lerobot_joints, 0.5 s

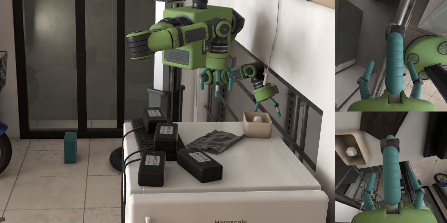R joints 88 75 -74 134 -81 100 -96, 335 -276 998, 0 0 -100, -41 -91 0, 102. L joints -30 11 -5 144 1 -84 12, 317 213 776, 48 0 -88, 0 -100 0, 102. Torso joints 711. Camera 1345 -1821 1513, -59 75 -31, 78 63 3
{"right_j1.pos": 87.9, "right_j2.pos": 75.3, "right_j3.pos": -74.2, "right_j4.pos": 134.4, "right_j5.pos": -80.6, "right_j6.pos": 100.1, "right_j7.pos": -96.1, "right_grip.pos": 100, "left_j1.pos": -30.4, "left_j2.pos": 10.8, "left_j3.pos": -4.7, "left_j4.pos": 143.8, "left_j5.pos": 1.4, "left_j6.pos": -84.2, "left_j7.pos": 11.6, "left_grip.pos": 100, "t1.pos": 710.9}

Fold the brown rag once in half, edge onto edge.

{"done": true}
